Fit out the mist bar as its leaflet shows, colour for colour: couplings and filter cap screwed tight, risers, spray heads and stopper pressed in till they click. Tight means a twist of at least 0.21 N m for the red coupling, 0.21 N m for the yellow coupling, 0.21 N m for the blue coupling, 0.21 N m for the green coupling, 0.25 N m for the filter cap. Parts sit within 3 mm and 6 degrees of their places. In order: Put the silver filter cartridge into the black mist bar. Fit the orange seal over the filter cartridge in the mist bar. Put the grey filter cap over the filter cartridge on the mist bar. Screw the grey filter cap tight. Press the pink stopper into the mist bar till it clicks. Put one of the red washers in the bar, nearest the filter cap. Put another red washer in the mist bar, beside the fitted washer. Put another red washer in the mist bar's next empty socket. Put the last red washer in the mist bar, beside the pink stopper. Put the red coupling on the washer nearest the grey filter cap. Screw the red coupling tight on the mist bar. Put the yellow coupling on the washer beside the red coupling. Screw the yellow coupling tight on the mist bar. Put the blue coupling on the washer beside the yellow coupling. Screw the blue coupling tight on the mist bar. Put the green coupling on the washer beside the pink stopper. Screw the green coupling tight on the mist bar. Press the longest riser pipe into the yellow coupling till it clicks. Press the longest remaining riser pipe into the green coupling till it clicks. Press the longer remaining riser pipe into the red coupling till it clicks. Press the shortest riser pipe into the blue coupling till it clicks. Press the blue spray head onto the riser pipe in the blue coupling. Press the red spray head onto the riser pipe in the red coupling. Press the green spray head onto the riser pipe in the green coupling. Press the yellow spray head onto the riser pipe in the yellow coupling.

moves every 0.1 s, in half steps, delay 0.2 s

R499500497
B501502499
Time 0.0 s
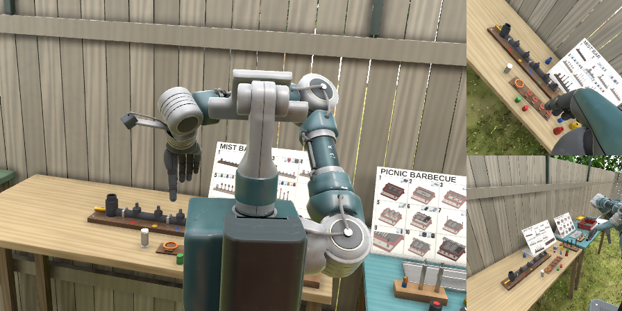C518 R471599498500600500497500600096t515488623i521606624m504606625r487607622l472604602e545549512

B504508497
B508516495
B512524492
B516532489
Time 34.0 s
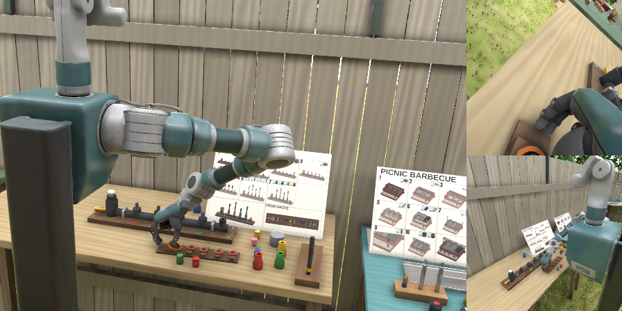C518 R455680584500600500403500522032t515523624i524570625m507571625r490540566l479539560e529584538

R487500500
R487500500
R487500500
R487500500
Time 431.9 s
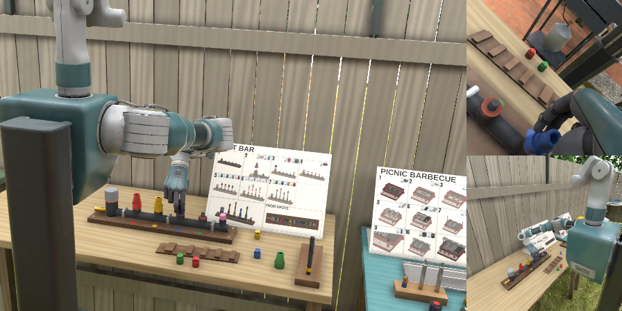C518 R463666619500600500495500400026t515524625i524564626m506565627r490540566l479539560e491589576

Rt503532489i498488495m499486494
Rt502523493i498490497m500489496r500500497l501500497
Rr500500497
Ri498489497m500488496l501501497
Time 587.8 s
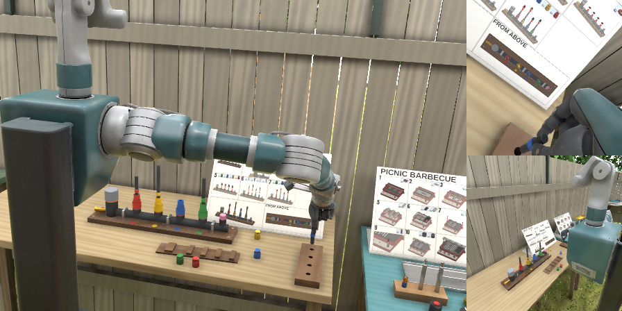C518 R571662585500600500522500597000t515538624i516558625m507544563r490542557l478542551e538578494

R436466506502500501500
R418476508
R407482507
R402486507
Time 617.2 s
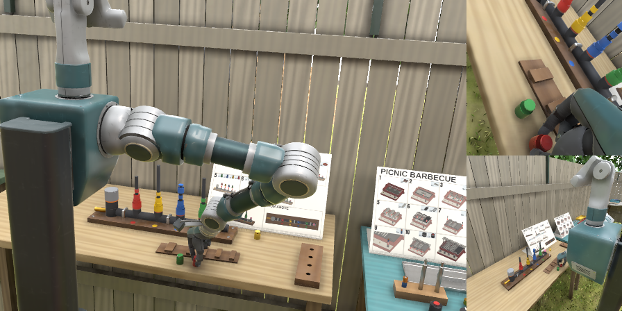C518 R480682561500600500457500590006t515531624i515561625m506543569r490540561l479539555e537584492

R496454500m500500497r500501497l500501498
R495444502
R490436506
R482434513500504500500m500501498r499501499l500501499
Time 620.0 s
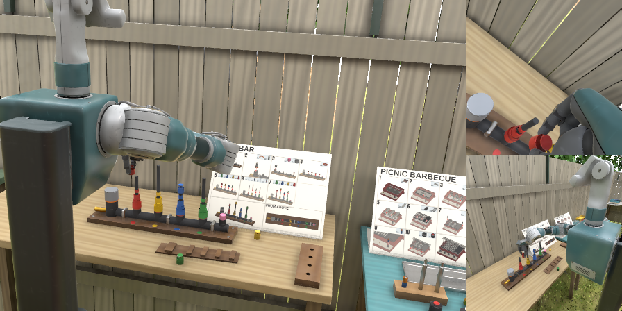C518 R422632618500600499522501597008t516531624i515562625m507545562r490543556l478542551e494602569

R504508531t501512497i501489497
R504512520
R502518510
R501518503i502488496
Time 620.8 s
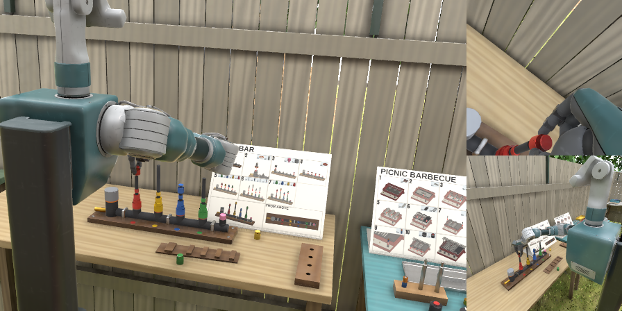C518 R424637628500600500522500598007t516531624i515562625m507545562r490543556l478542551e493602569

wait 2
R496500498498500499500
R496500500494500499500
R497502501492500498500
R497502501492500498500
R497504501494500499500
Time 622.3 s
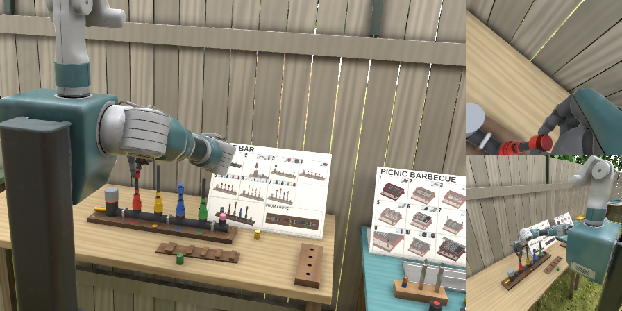C518 R423639628500600493522507597007t516531624i515561625m507545562r490543556l478542551e491603570

Rt501521492i503481493
Rt502523491i504478491
Rt502527489i504475489
hold
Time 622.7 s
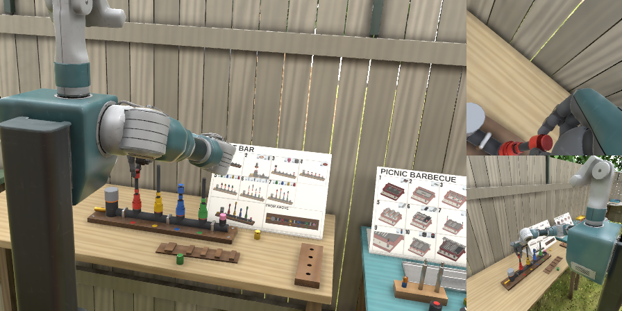C518 R423640628500600493522507597007t516531624i516561625m507545562r490543556l478542551e491603570

R496502500
Ri501475489
R496502500
R497502501t507525490e502494501
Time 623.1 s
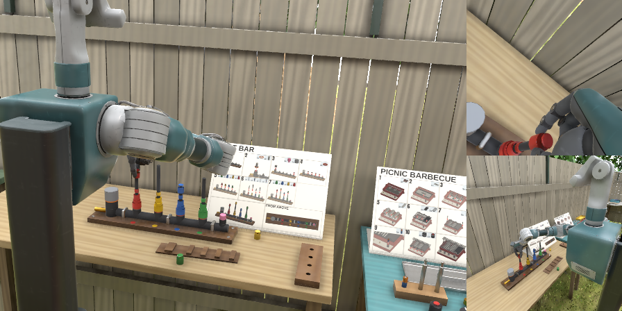C518 R423640628501600493522507597005t514533623i520561625m507545562r490543556l478542551e491603570

R498504499
R498504499
R498506499
R498506499
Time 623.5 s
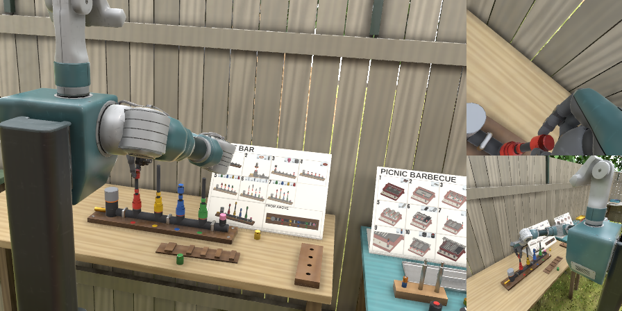C518 R423640629501600493522507597006t515532624i515561625m507545562r490543556l478542551e491602571

hold
hold
hold
R498506499
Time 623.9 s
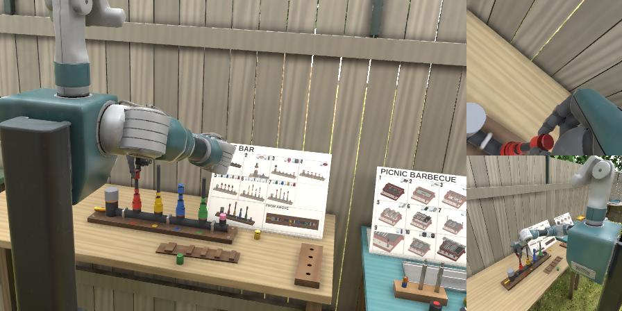C518 R423641629500600493522507597006t516532624i515561625m507545562r490543556l478542551e491603570

R498508499
R499508497
R499510497
R499512497
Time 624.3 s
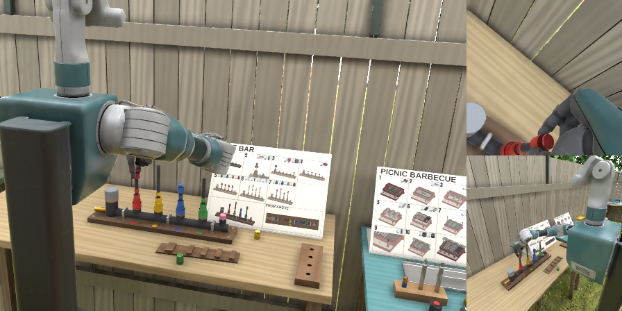C518 R423641629500600493522507597006t517532624i516560625m507545562r490543556l478542551e491603570

R498514499
R498514499
R496514498
R497514496
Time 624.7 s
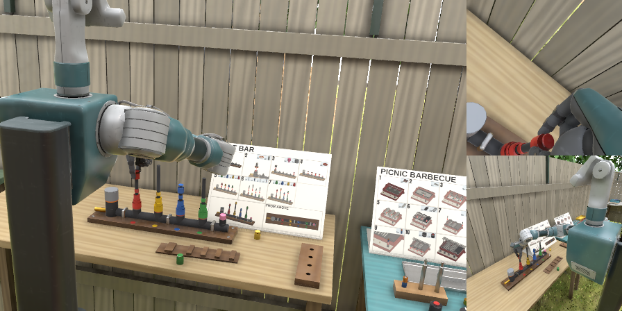C518 R423642629500600493522507597005t517532624i516560625m507545562r490543556l478542551e491603570

hold
R499512497
hold
Rt501526489
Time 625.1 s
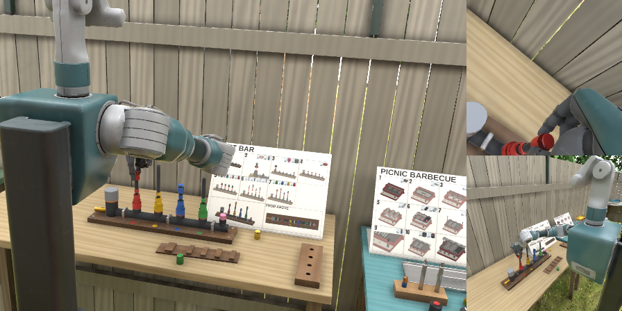C518 R423642629500600493522506597005t517532624i516560625m507545562r490543556l478542551e491604570

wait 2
R499508497
hold
R499504497
R499500497
R499496497t500525490
R499494497
R498492499
R498492499
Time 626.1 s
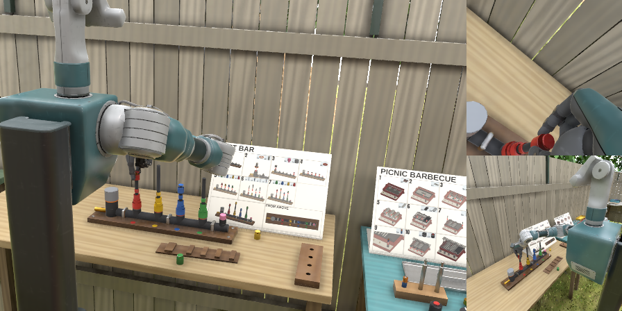C518 R423642629501600493522507597005t517532624i516560625m507545562r490543556l478542551e491603570

hold
hold
Rt499513496i502487496
Rt501500500i500499500
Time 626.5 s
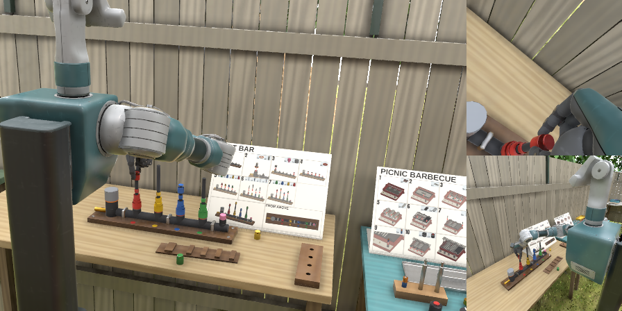C518 R423642629501600493522507597005t517532624i516560625m507545562r490543556l478542551e491603570

Rt500499500i500501500
Rt500499500i500501500
Rt500499499i500502499
Rt500499499i500502499
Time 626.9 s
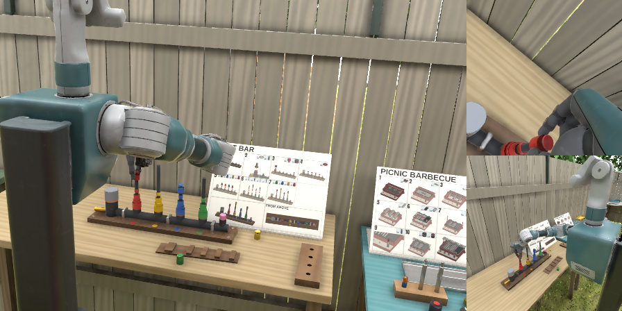C518 R423641629501600493522507597009t517530624i515562625m507545562r490543556l478542551e491603570

Rt499493500i500508500m500499504r500499504l500498503
Rt498492500i500507500
Rt498495501m500499508r500498507l501498506
Ri500502500m500499507l500500504
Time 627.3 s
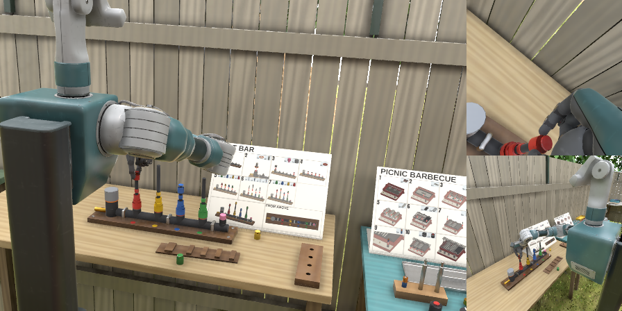C518 R423641629501600493522507597013t517527624i515565625m507545563r490543556l478542551e491603570

R497494496m500499507r500500503l500500503
R497486496r500500502l500500502
R496474498r500500502
R496460498r500499503l500500502
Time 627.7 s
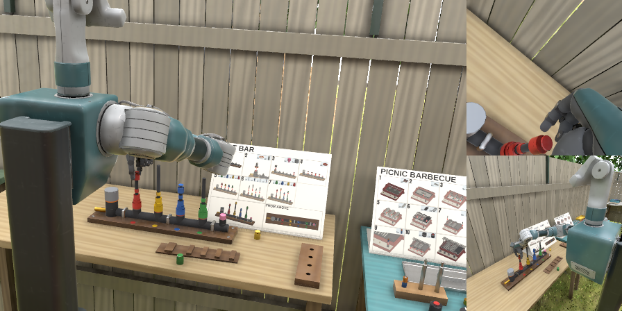C518 R423641629501600493522507597020t515522625i515571625m507543572r490541563l478540557e491603570

R494454490r500500502l500500501
R493454474503498499500r500499501l501499501
R489468452504496500500l501499501e513488497
R487484428506492501500e519500489
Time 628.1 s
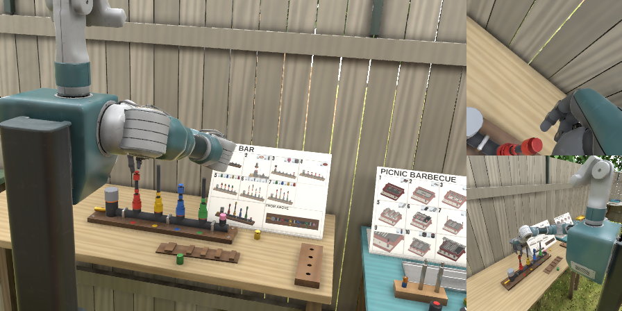C518 R423634628500600493522507597020t515522625i515571625m507543574r490540566l478540559e491600572

R487500415506490501500e522512482
R493510411506490501500
R507516419506486501500
R522526426503480499500
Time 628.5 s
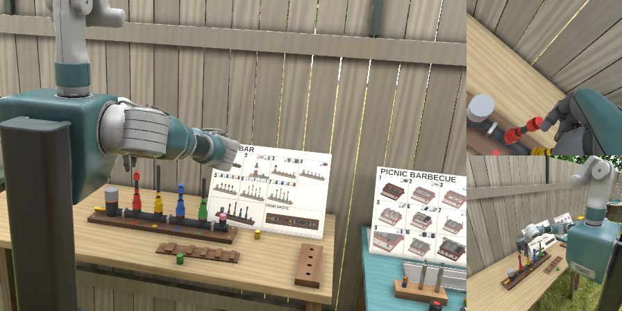C518 R421630615500600497517503598019t515522625i515571625m507543574r490540566l479539560e495600570

R539532437500476500500
R549538442498476499500
R557542444498474499500e586494413
R559542445500474500500e587484403
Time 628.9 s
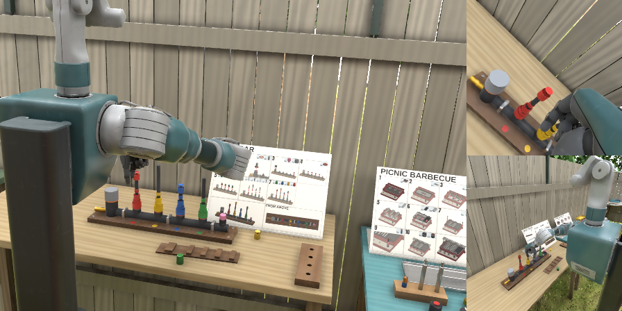C518 R425634600500600501504499600019t515522625i515571625m507543574r490540566l479539560e505604561

R561540446500474500500
R561540446500474500500
R561540446500474500500
R559540445500474500500
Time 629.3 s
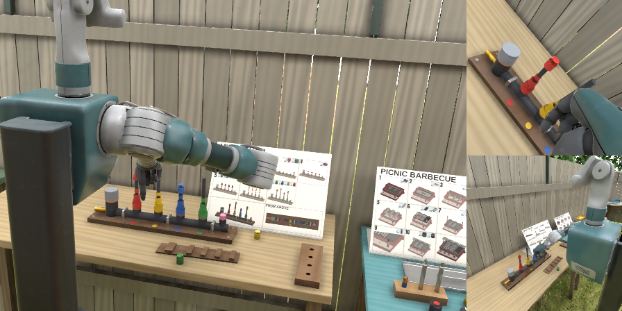C518 R438643589500600500486500599019t515522625i515571625m507543574r490540566l479539560e521602541

R559540445500474500500
R561540446500474500500
R560540447500476500500
R556542452500476500500
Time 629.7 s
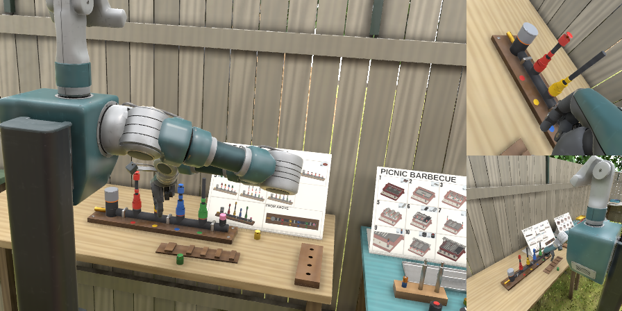C518 R451652578500600501468500595019t515522625i515571625m507543574r490540566l479539560e533594518

R548544459500478500500
R539546468500482500500
R525548477499488502500
R514550485
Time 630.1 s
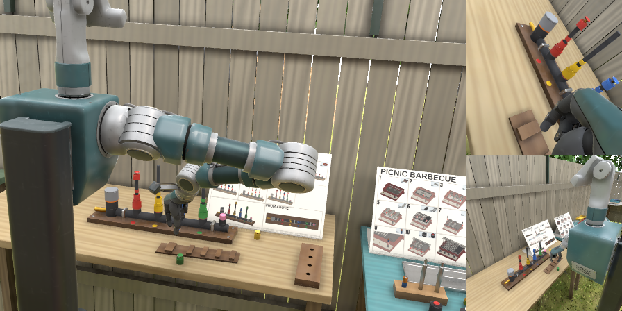C518 R463660568501600501452500588019t515522625i515571625m507543574r490540566l479539560e537585500

R507550490
R503548495
R500544496
R499540497
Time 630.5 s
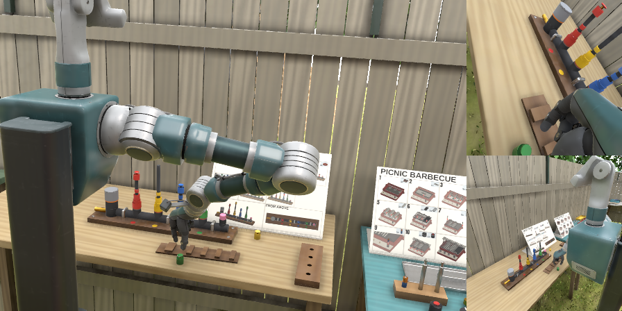C518 R468671564500600500447499585019t515522625i515571625m507543574r490540566l479539560e537585497

R498532499
R498526499
R498518499
R496512498
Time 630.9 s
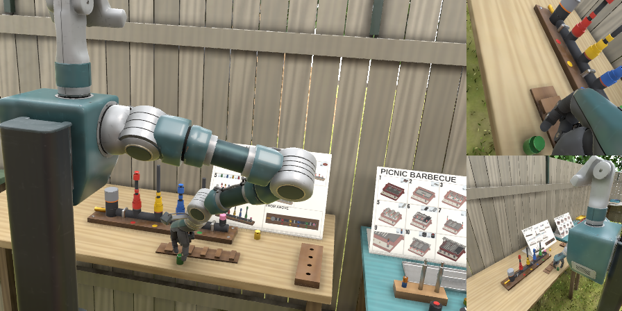C518 R468679564499600500447499585019t515522625i515571625m507543574r490540566l479539560e536589499

R496506498
hold
hold
hold
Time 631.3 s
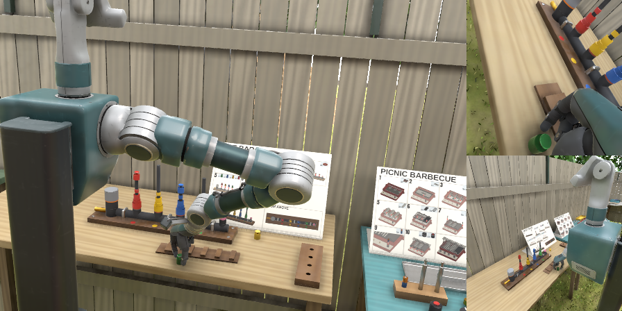C518 R468682564500600500447499585019t515522625i515571625m507543574r490540566l479539560e536591499

R498500499t500506500i500497501
hold
Ri500496500
Rt500505500i500493500
Rt500505500
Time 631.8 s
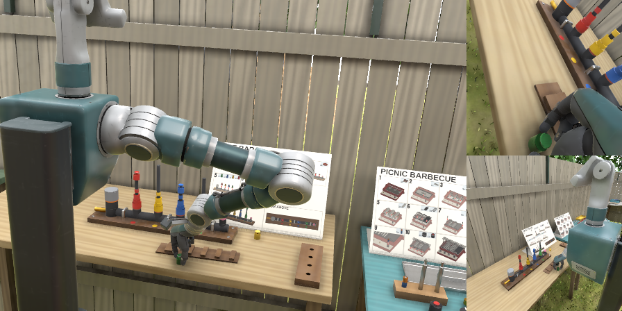C518 R468682564500600500447499585014t515527625i515569626m507543574r490540566l479539560e536591499

Ri500494500
Rt500501499i500497499
Rt501511496i502487496m500500499r500501499l500500499
Rt502522492i504478492m500500497r500500497l500500497
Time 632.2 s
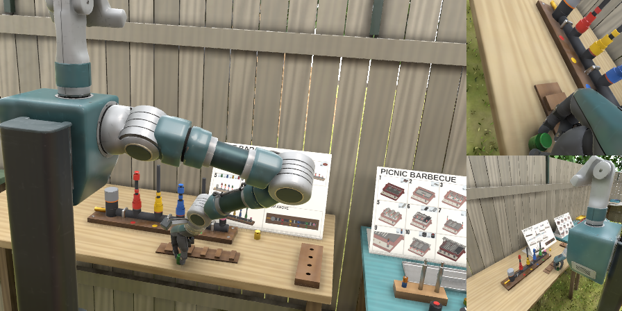C518 R468682564500600500447499585008t515530625i515564626m507543574r490540566l479539560e536591499

Rt503529488i505473488l501500497
Ri504473488m500500497r500500497
Rt503527489m500500497r500500497l501501497
Rm500500497r500500497
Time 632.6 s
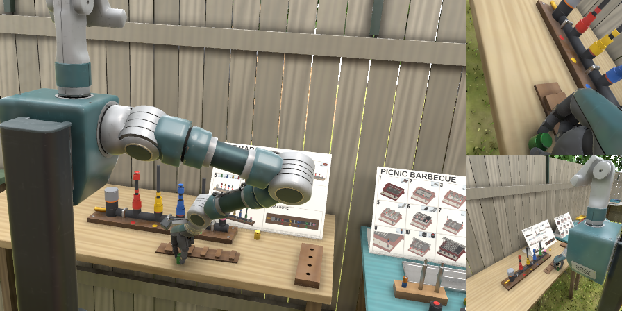C518 R468682564500600500447499585005t515532624i516562625m507543571r490540563l479539557e536591499

Rm500500497r500500497
Rm500500497r500500497l500500498
R498496499t505523492i502476490m500500497l500500498
R498490499t505519494i500480492m500500497r500501497l500500498
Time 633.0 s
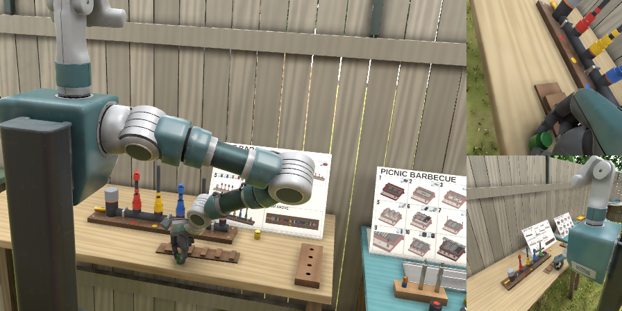C518 R468682564500600500447499585005t514533623i518562626m507543567r490540560l479540554e536591499

R498480499t506514496i498485494l500501498
R498470499t508512496i494485494m500501498
R497460501t508515495i501486495r499501499
R497450501t504516495l500501499
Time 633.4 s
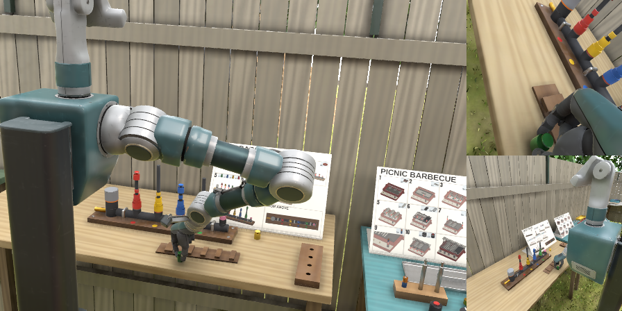C518 R468680564499600500447499585005t514532624i516562625m507543564r491541557l479540552e536590499

R498440504
R501432507t499515495i502485495m500501499r500502499
R502428514498504499500t498512496i501489496
R504424524498514499500
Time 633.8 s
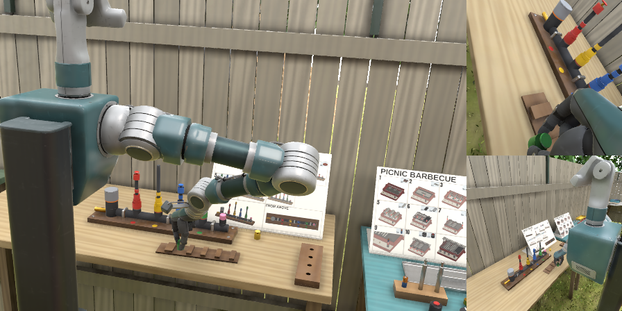C518 R469669565500600501447499585006t519532624i516562625m507544563r490541556l478541551e537584496

R507424535498524499500
R512428544498532499500i502488497
R512430551498536499500e502492523
R513432554498536499500e502494532
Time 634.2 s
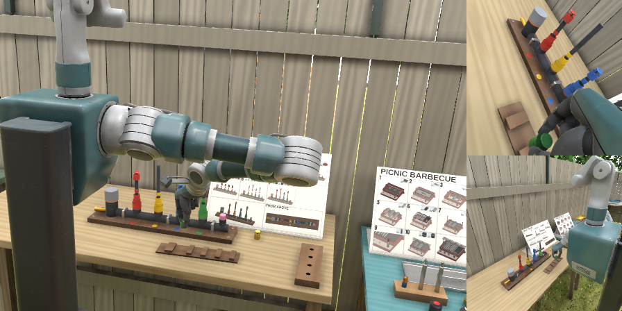C518 R470653571500600499458501591006t517532624i515562625m507545562r490543556l478542550e538579495

R513434554498536499500
R513434554496536498500t499512496i502485495
R514434556496536498500t499511497i502487496
R515438559498534499500
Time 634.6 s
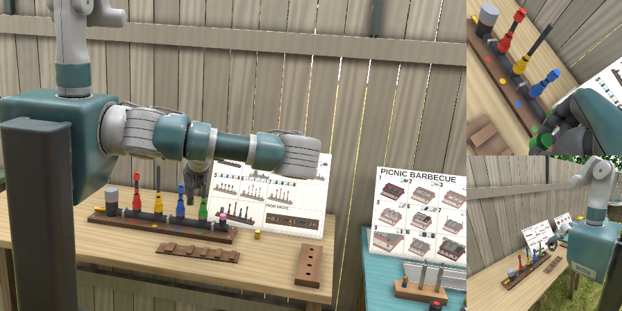C518 R474640582500600498483502598006t517532624i515563626m507545562r490543556l478542550e538579501

R515448559498532499500
R514462561498526499500t500513496i502486495
R513478563501520498500
R511490562501516498500e489502548
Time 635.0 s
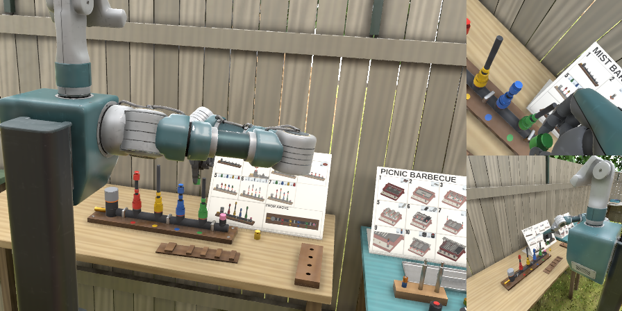C518 R477628594499600496507504600006t516532624i515562625m507545562r490543556l478542550e537580513

R511496557501514498500
R510498552500512500500
R509502545500510500500
R507506535501506498500
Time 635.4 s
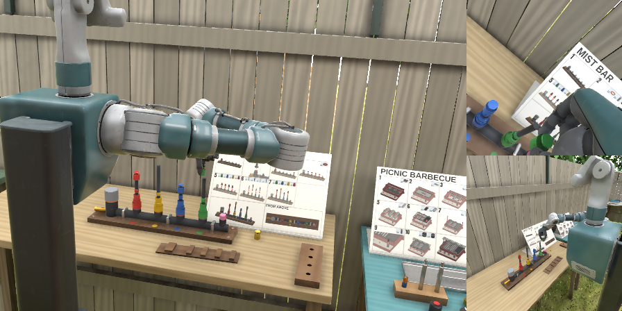C518 R480626607499600495518505598006t516532624i515562625m507545562r490543556l478542550e535580524

R504512524501504498500
R499518511
R498518504
R497514501
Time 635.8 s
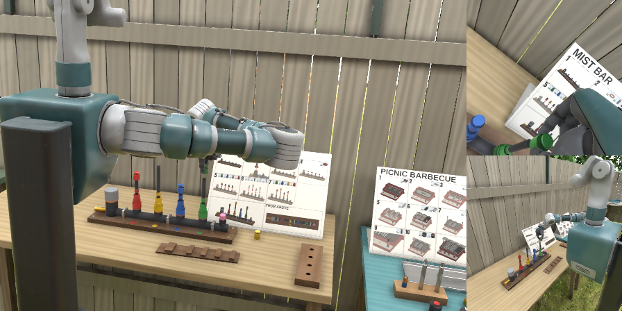C518 R482628614499600495522505597006t516532624i515562625m507545562r490543556l478542550e533582530

R497508501
R496504498
hold
hold
